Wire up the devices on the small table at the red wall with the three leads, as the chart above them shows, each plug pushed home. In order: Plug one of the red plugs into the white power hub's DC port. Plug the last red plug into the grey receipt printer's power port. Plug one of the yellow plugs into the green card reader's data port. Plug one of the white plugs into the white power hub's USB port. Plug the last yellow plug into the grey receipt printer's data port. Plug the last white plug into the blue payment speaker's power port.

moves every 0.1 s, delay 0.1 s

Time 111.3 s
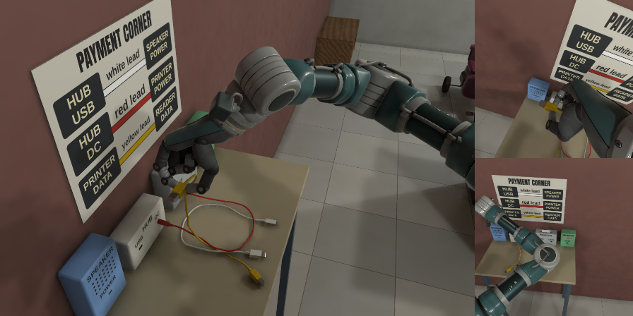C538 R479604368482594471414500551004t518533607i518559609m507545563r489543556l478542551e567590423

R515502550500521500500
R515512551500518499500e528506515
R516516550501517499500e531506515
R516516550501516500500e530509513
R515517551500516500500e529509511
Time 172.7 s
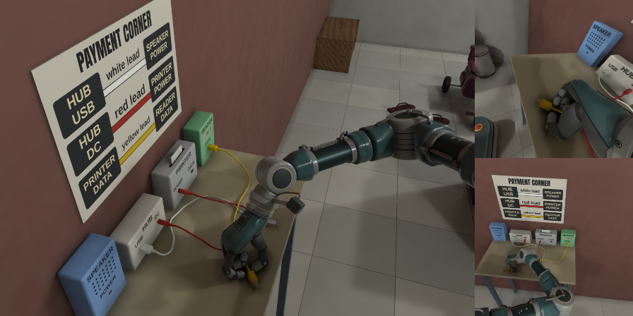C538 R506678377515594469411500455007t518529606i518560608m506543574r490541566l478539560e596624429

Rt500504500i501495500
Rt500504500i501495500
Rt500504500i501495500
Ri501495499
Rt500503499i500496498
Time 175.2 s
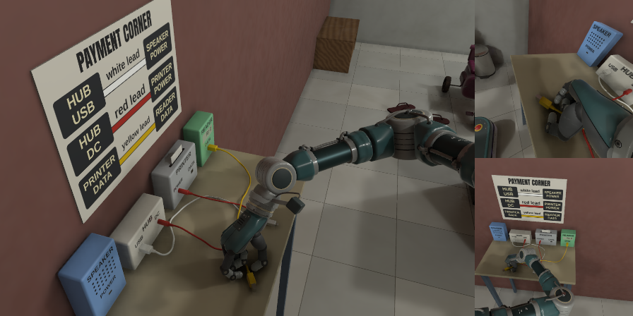C538 R506678377515594469411499455015t517527606i517569607m506543572r490541563l479539558e596624429

Rt500494500r500500502
Rr500500502
Rt499498500
hold
Rt499500500
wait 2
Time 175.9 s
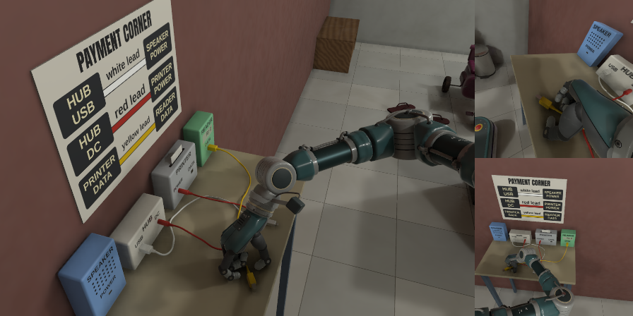C538 R506678377515594469410500455020t517522606i517571607m507543574r490541566l478539559e596624429

Rt499501500
Rt499501501
hold
Rt499501501
hold
R501500497500502500500t499502500
R502500494501508500500
R503500491500512500500
R504499489500513500500
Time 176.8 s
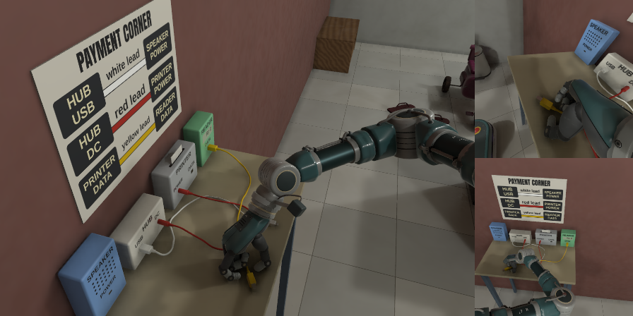C538 R506678375512594468406500465018t516524606i517571607m507543574r490541566l478539559e598624430

R503499491500511500500
R501499495500506500500
Rt501499500
hold
hold
Rt501505500i501495501
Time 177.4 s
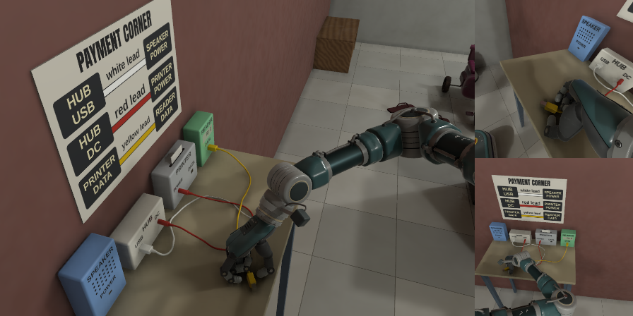C538 R507678373509594467403500475019t517523606i517571607m507543574r490541566l478539559e600624430

hold
hold
Ri500495500
Rt500501500i500494500
Rt500502500
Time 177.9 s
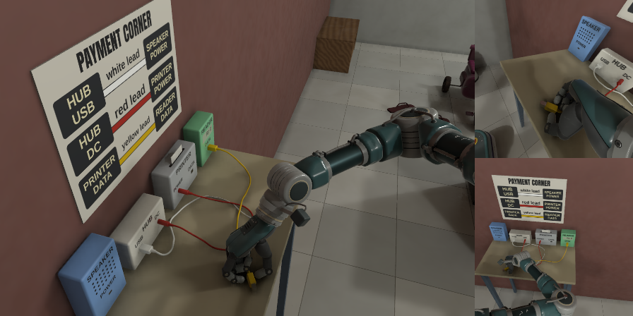C538 R507678373509594467403500475010t518529607i518563608m507543574r490541566l478539559e600624430

Rt500503500i501494500
Rt500504500i501494500
Rt500504500i501494500
Ri500499500
Rt501506496i501493495m500500499r500500499
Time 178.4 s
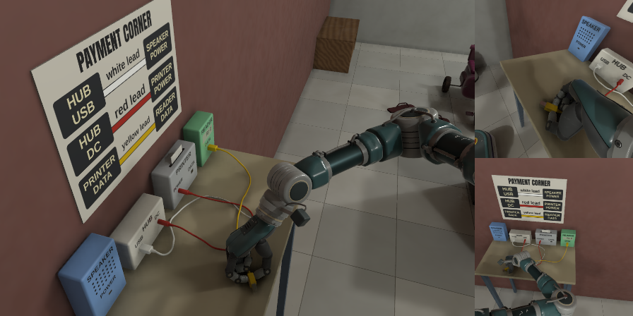C538 R507678373509594467403500475003t517532607i519557609m507543574r490541566l478539559e600624430

Rt502514492i503486490m500500497r500500497l501501498
Rt503520488i505480485
Rt502519488m500500497r500500497l501501497
Rt502521487i505479485m500500497r500500497
Rm500500497l500500498
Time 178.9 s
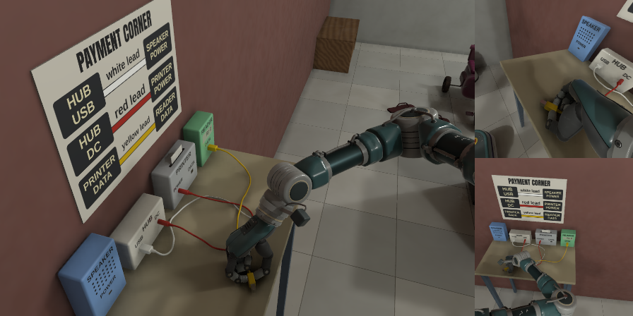C538 R507678373509594467403500475002t519533606i518557608m507543570r490541562l479540556e600624430

Rm500500497r500500497l500500498
hold
Ri505478484m500500497r500501497l500501498
R500496500
R500487501m500500497r500501497l500501498
R499478502501503498500e499487504
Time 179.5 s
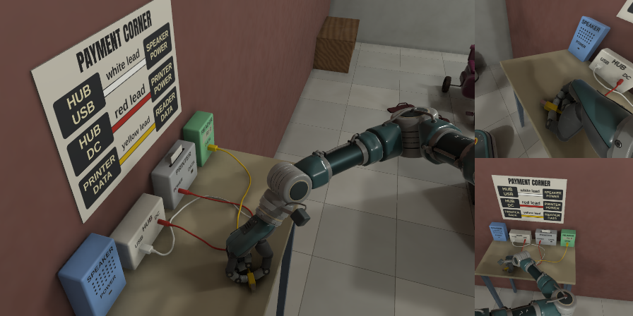C538 R507677374509594467403501475002t519533607i519557609m507543565r490541558l478541553e600623431

R499474504504508493500
R499478504506513487500m500501499r500501499l500501499
R499486504507518481500
R499492504506521477500
R498495504504522476500
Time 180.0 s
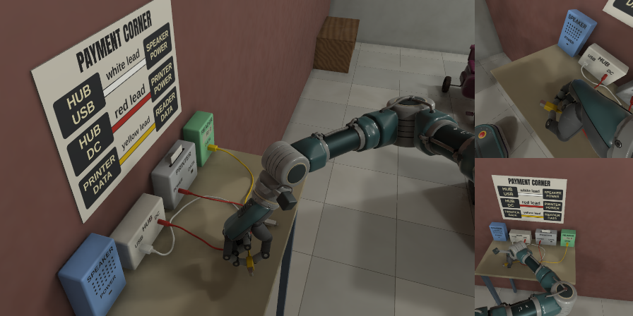C538 R506667376524593471403524498002t519533607i519557609m507544563r490542556l478542551e590616431

R499496505501523476500
R500496506499524475500
R501496506496524475500
R501497506493525476500
R501497507490526478500
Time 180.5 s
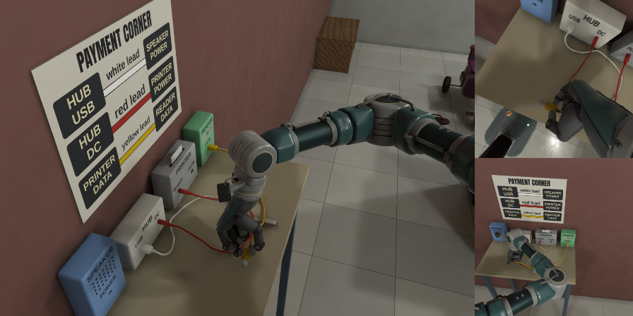C538 R507664379547574452432565535002t519533607i519556609m507544563r490543556l478542551e578614427

R502497507488526479500e496500498
R503497507485526479500
R503497507482525480500
R503496506479523480500
R504492505476519479500
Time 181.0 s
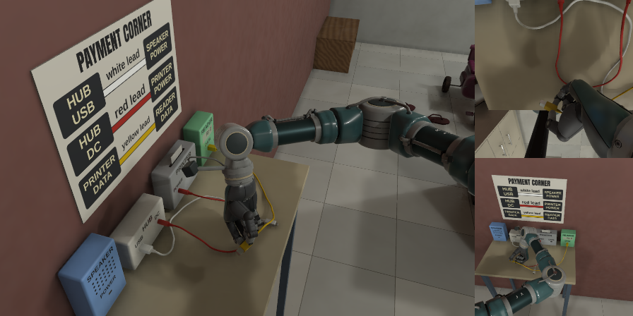C538 R508661382536536414483593532002t519533607i519557609m507544563r490543556l478542551e578617426

R503489503473514478500t502522486i505477484m500501500
R503488501471512478500
R503487500469512479500
R504486499469514480500
R505486499469515480500
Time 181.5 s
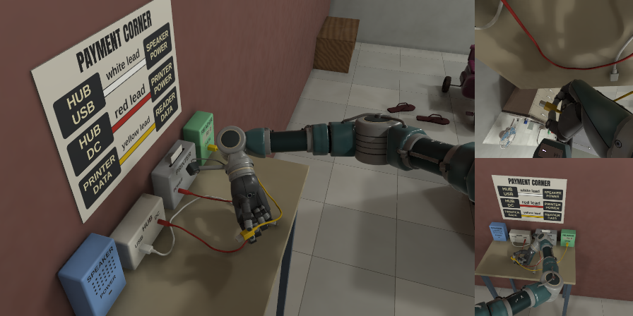C538 R508652384512474404525594478002t519533607i518556610m507545563r490543556l478542551e579627423

R506486499468517481500t502523485i505477482
R505488498475517484500
R504493496488512487500
R502501494504505489500
R499509493520497492500
